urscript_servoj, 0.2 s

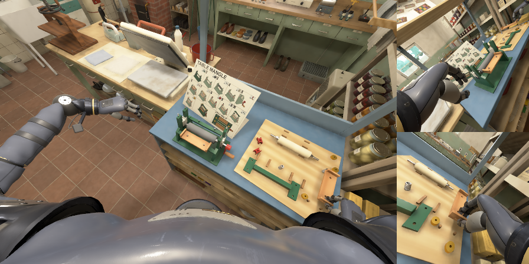R joints -43 0 50 110 61 -29 -30, 204 -535 87, 31 -12 -94, 78 -54 33, 4, tips 15 38 124, 24 57 126, 6 57 125, -10 40 57, -21 40 52. L joints 9 62 -15 95 121 -58 -73, 481 301 250, 18 -40 -90, -37 82 -43, 20, tips 15 -30 125, 24 -64 126, 7 -64 126, -10 -40 66, -22 -39 59. Torso joints 910. Base. Camera 119 4 747, 52 3 -85, 6 -100 0
servoj([-0.7543, -0.0002, 0.8720, 1.9266, 1.0635, -0.5040, -0.5200]) # right
rq_move(246) # right
set_thumb([0.015, 0.038, 0.124]) # right
set_index([0.024, 0.057, 0.126]) # right
set_middle([0.006, 0.057, 0.125]) # right
set_ring([-0.010, 0.040, 0.057]) # right
set_little([-0.021, 0.040, 0.052]) # right
servoj([0.1624, 1.0870, -0.2581, 1.6629, 2.1060, -1.0163, -1.2773]) # left
rq_move(203) # left
set_thumb([0.015, -0.030, 0.125]) # left
set_index([0.024, -0.064, 0.126]) # left
set_middle([0.007, -0.064, 0.126]) # left
set_ring([-0.010, -0.040, 0.066]) # left
set_little([-0.022, -0.039, 0.059]) # left
set_torso([0.910])
set_base([0.000, 0.000, 0.0000])

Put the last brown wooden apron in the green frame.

servoj([-0.7561, 0.0095, 0.8662, 1.9397, 1.0635, -0.5159, -0.5175]) # right
rq_move(255) # right
set_thumb([0.017, 0.055, 0.118]) # right
set_index([0.022, 0.048, 0.122]) # right
set_middle([0.006, 0.048, 0.122]) # right
set_ring([-0.010, 0.042, 0.056]) # right
set_little([-0.021, 0.041, 0.052]) # right
servoj([0.1628, 1.0861, -0.2582, 1.6612, 2.1061, -1.0173, -1.2783]) # left
rq_move(202) # left
set_thumb([0.015, -0.029, 0.125]) # left
set_middle([0.007, -0.065, 0.126]) # left
set_ring([-0.010, -0.040, 0.065]) # left
set_little([-0.021, -0.039, 0.059]) # left
set_base([0.000, 0.000, 0.0001])
